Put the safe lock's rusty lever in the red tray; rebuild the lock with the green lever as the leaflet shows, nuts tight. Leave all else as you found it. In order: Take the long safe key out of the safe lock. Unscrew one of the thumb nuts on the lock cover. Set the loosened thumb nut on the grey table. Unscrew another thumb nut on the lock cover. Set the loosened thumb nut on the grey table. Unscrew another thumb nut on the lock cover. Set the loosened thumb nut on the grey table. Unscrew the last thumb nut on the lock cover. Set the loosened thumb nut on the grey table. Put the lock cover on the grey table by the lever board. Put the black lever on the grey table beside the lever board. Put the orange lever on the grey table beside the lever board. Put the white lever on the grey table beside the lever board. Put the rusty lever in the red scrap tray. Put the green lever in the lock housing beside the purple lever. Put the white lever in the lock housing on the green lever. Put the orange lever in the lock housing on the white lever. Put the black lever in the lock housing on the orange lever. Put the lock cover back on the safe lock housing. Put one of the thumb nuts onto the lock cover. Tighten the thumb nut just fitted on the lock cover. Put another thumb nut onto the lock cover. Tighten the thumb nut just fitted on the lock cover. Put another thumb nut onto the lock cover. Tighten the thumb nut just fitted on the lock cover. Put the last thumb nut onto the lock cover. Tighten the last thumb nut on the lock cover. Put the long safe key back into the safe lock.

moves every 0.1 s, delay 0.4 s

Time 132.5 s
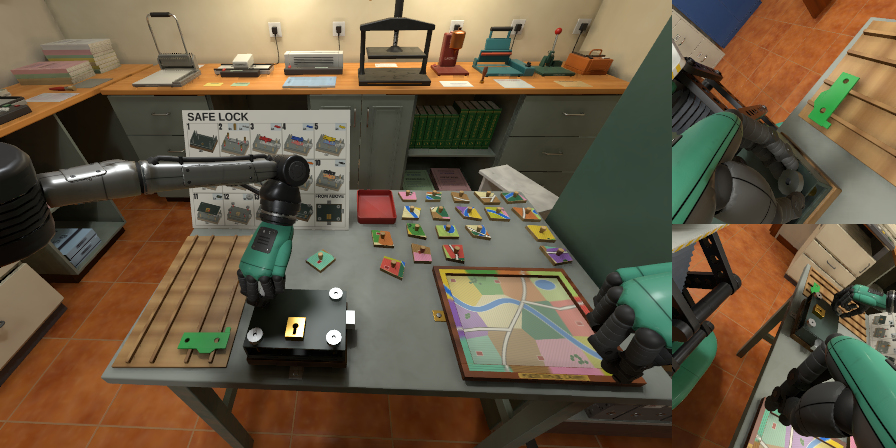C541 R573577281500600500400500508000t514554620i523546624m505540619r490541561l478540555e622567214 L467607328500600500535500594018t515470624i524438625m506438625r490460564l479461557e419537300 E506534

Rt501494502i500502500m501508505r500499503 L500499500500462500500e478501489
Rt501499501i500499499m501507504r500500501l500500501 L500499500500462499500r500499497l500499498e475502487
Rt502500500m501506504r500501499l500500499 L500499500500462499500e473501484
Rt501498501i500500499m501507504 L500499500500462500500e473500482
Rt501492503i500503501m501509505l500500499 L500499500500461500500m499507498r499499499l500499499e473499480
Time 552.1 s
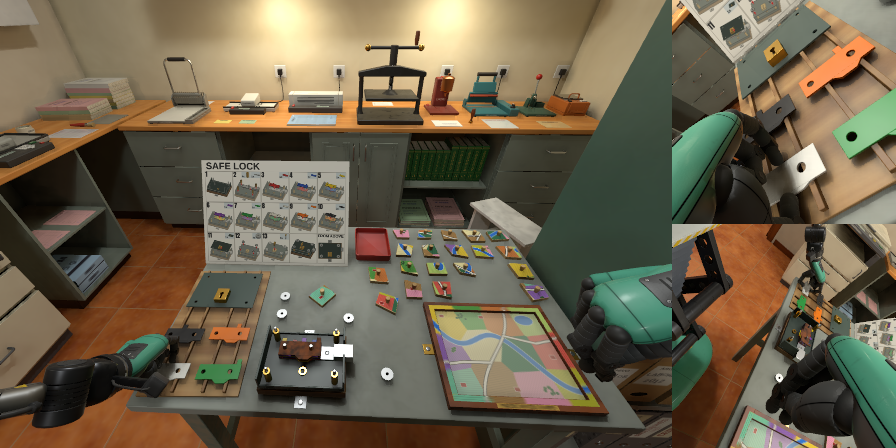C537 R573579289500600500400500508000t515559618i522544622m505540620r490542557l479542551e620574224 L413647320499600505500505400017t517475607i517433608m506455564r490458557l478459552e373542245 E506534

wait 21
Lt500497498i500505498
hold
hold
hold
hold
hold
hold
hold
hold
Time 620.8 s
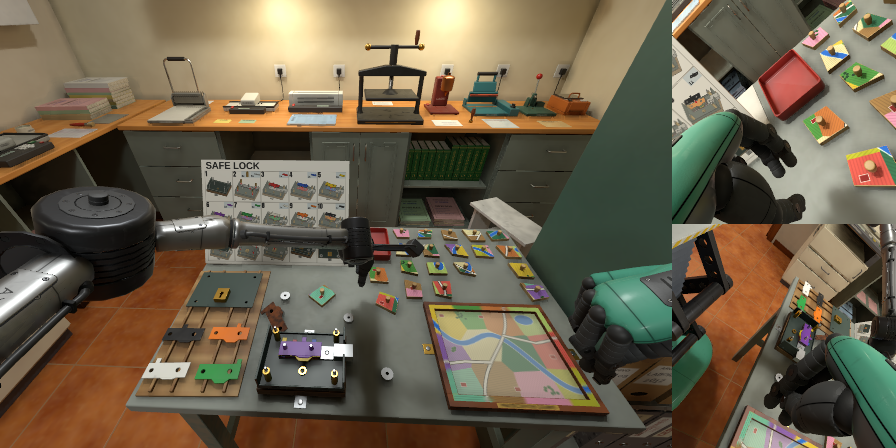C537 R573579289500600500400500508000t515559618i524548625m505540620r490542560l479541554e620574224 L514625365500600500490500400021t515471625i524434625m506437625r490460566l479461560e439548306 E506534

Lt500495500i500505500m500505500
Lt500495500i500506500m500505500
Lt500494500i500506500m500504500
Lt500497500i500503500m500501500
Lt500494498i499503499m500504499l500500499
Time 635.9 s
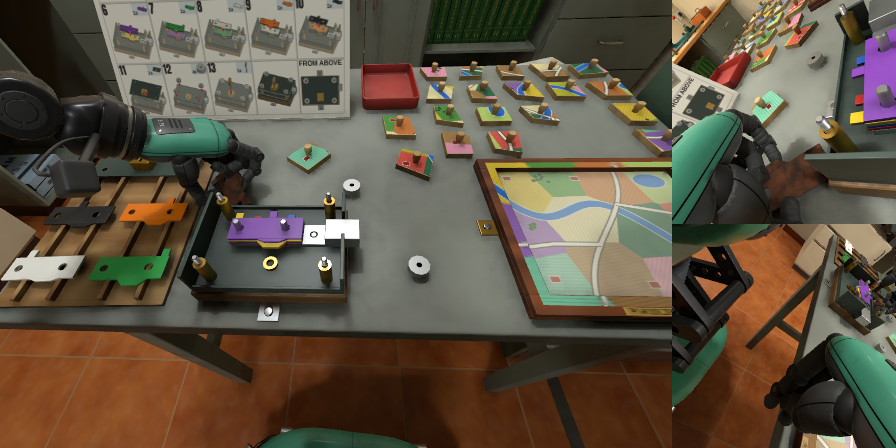C554 R570564259500600499400500508000t515559618i524548625m505540620r490542560l479541554e614572205 L460576323514599509416516449020t517478606i517431607m506456572r490460564l479461558e375531246 E506534

Lt500498500m500500497l500499498
Lt500498500i500504499m500500497r500499498l500499498
Lm500499498
hold
Lm500499499r500499499l500499499
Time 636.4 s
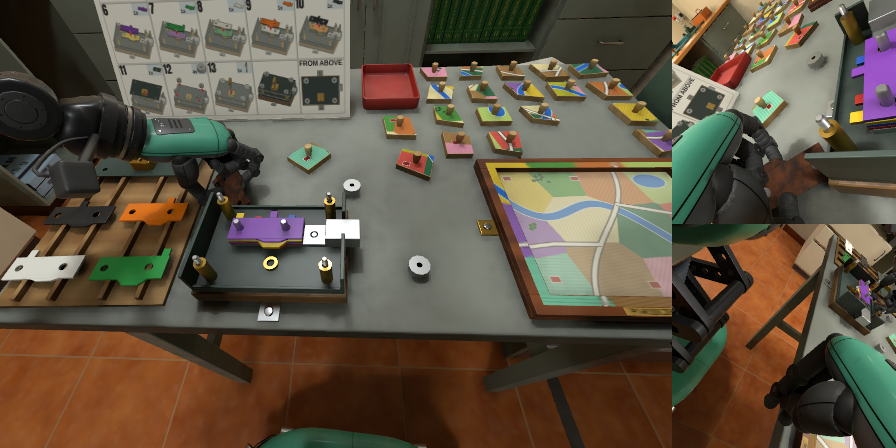C554 R570564259500600499400500508000t515559618i524548625m505540620r490542560l479541554e614572205 L460576323514599509416517449015t517475605i517433607m506456568r490460560l479460555e375531246 E506534

hold
hold
Lr500499499
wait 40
L501501500t500501501i500502500m500501501r500500501
L502500501t501498501i500499500m500501510r500502509l501502507
L500501501499500501500t501493501
L498502501499500502500t500496501i500501500m500500507
L498502501499500503500t500499500i501505499m500500501r500499500l500500501
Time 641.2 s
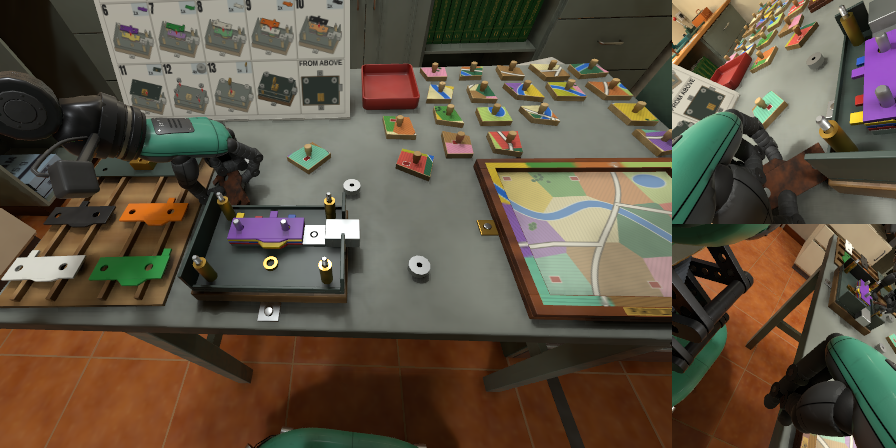C554 R570564259500600499400500508000t515559618i524548625m505540620r490542560l479541554e614572205 L460576323515599509416517449014t517474605i517433607m506455564r490458557l478459552e375531246 E506534

L498503502498499503500t500500499m500500497r500500497l500500497
L498503502498499503500
L497503502498500503500m500500497r500500497
L497502502498500503500m500500497r500500497l500499498
L498502502498500503500
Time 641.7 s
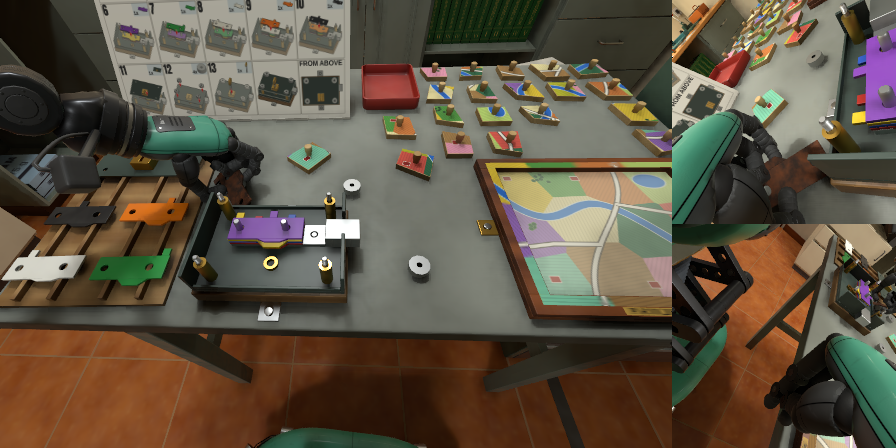C554 R570564259500600499400500508000t515559618i524548625m505540620r490542560l479541554e614572205 L460576323512599508416514448012t517471606i517432608m506456573r490460565l479461559e376531248 E506534

L498503502498500503500m500500497r500500497l500499498
L498503502498499503500
L497503503498499503500t500500501i500503500m500501500r499500500l501500500
L498502503498500502500t499503501i499499500m500500504r500500503l500500502
L498502503498500502500t499504502i499497500m500500506r500501504l501503504
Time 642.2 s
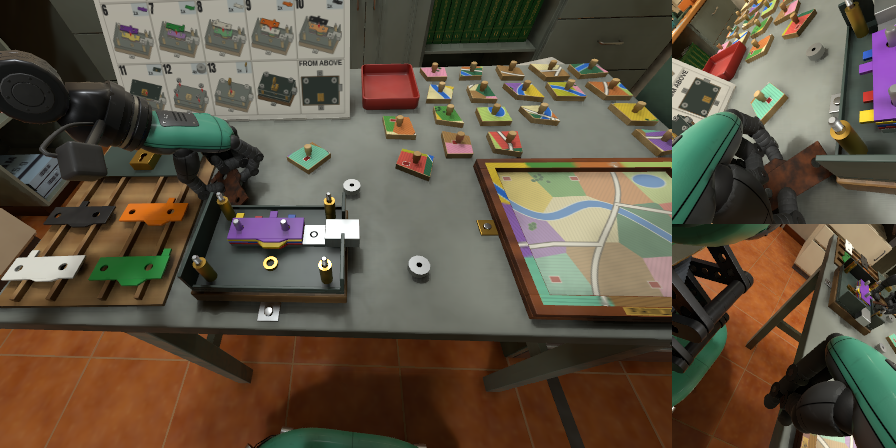C554 R570564259500600499400500508000t515559618i524548625m505540620r490542560l479541554e614572205 L459576324507600505415508448012t518471605i518434607m506456568r490460560l479460555e377531250 E506534

L498502502498500503500t499504502m500500506
L498501502498499503500t499506502i499495501m500500503r500500502l500501503
L498501502498499503500m500500502r500500502
L499500502498500503500t500505500i500496500
L499500501499500503500t500502500r500500502l500499501
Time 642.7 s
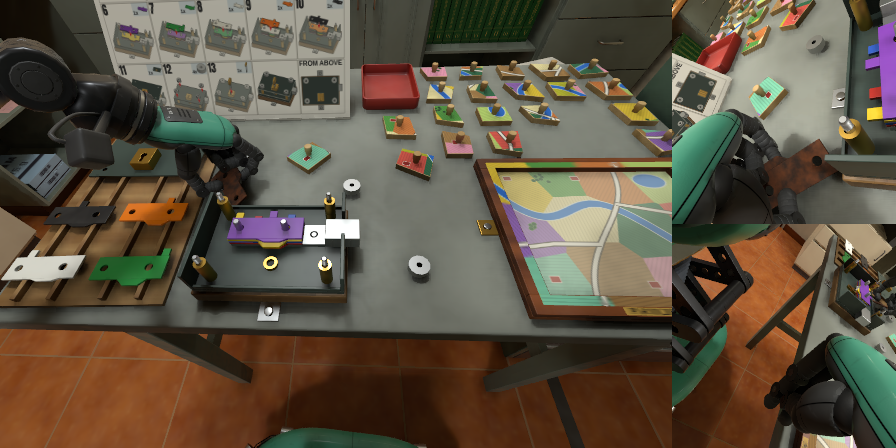C554 R570564259500600499400500508000t515559618i524548625m505540620r490542560l479541554e614572205 L458576325502600501415502447014t517473605i517432607m506457572r490461562l479461557e378531253 E506534

L499499502499500502500t500503500i500497500r500499501
L499499502498500502500r500499501
L499500501498500503500t499503500i499496500
L499500501499500503500
L499500501499499503500t499503501i499496501
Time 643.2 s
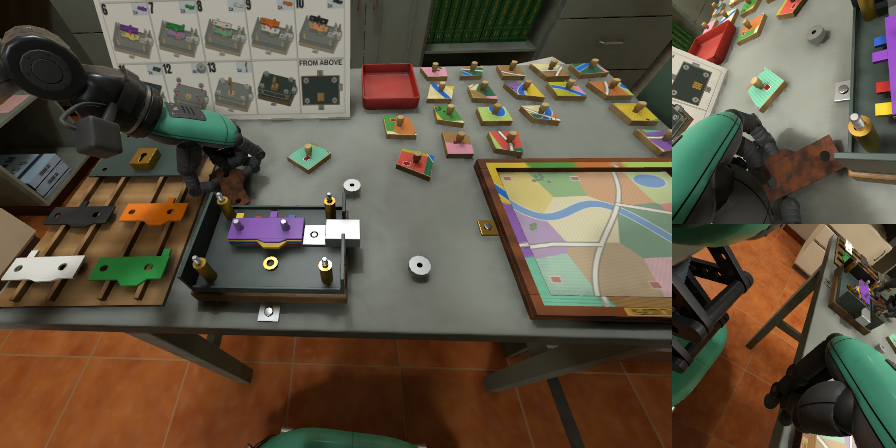C554 R570564259500600499400500508000t515559618i524548625m505540620r490542560l479541554e614572204 L457576326497600498416496446023t516480607i517427608m506457575r490461565l479461559e379531255 E506534

L499500501498499503500
Lt500502501
hold
L500500500
hold
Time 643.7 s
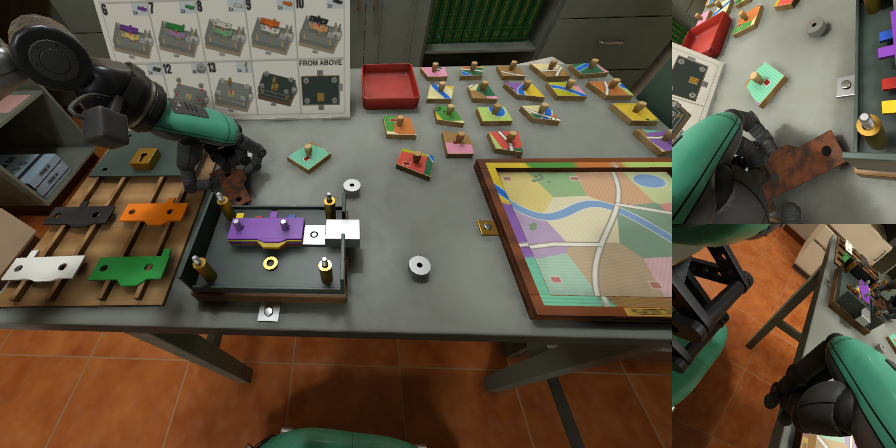C554 R570564259500600499400500508000t515559618i524548625m505540620r490542560l479541554e614572204 L456576327492600495417491446030t515484607i516422608m506457575r490460566l479461560e380531258 E506534

hold
hold
hold
hold
hold
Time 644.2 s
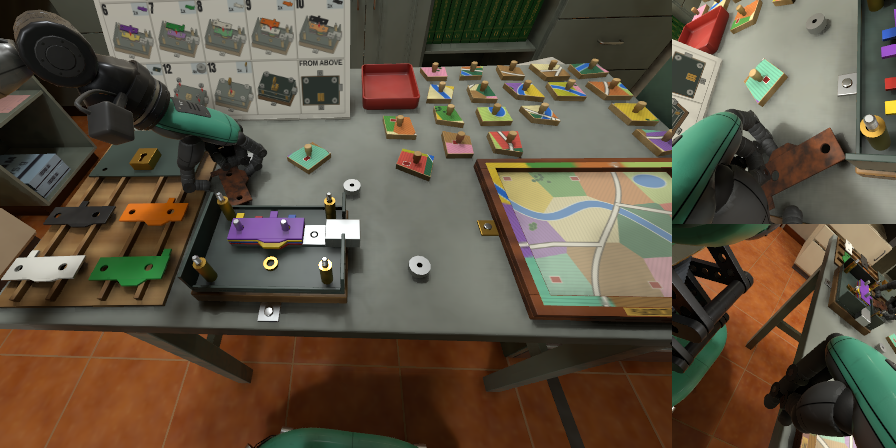C554 R570564259500600499400500508000t515559618i524548625m505540620r490542560l479541554e614572204 L456577327491599494417489446032t516486608i516421609m506457575r490460566l479461560e380531259 E506534

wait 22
L502499501
L504499502
L505499502501501499500e502496503
L504499501
L502498500501501499500
L501499499501501498500
L501498499501502497500
L501498499501502497500t500499499i500501499
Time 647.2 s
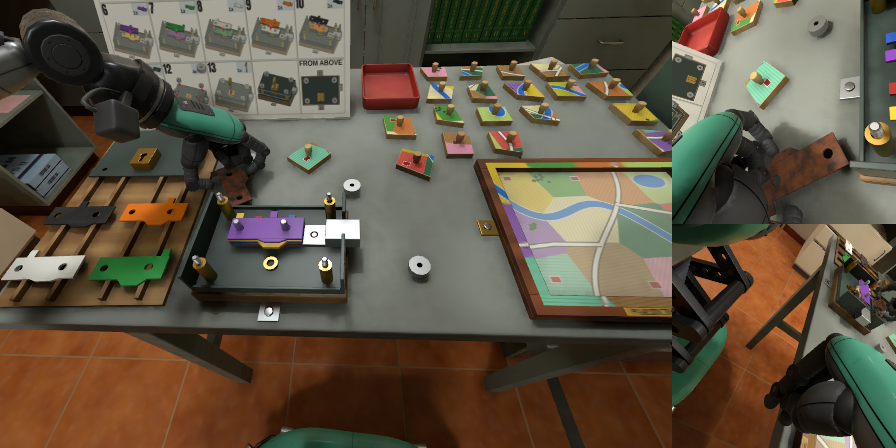C554 R570565259500600499400500508000t515559618i524548625m505540620r490542560l479541554e614572204 L458577328492600495416490446032t515486608i516421609m506457575r490460566l479461560e381530260 E506534

L501498499502502498500
L501498499502502498500
L501498499501502498500
L501499499501501497500
L500499499501501497500
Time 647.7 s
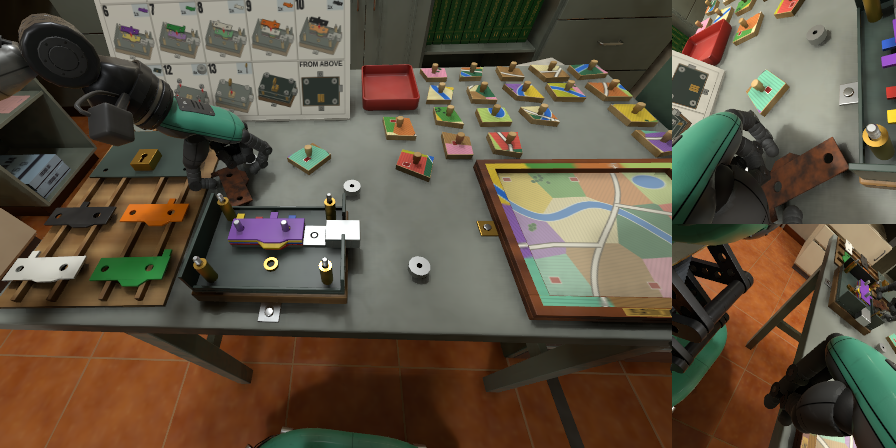C554 R570565259500600499400500508000t515559618i524548625m505540620r490542560l479541554e614572204 L459576327495600497415494448031t516485607i516421608m506457575r490460566l479461560e380531258 E506534

L501499498501502498500
L501499497501502499500
L502499496501501499500t500499500
L502499496
L502499495
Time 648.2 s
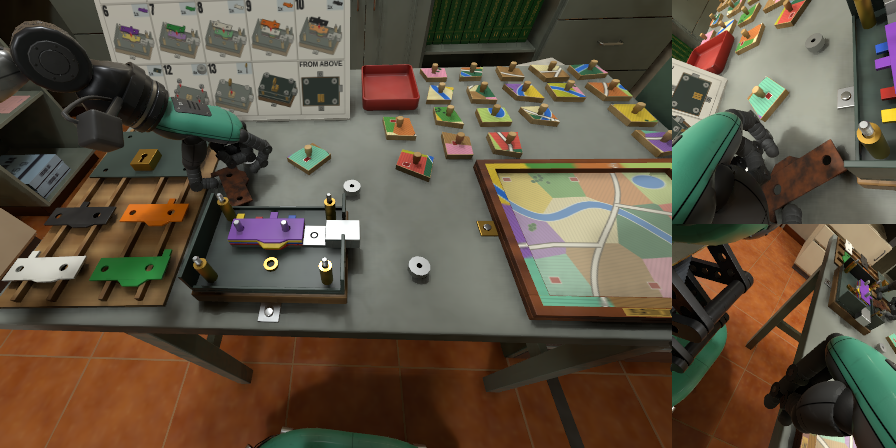C554 R570565259500600499400500508000t515559618i524548625m505540620r490542560l479541554e614572204 L459575327499600499413499451030t516485607i516422608m506457575r490460566l479461560e379531257 E506534

hold
hold
hold
L501500500
hold
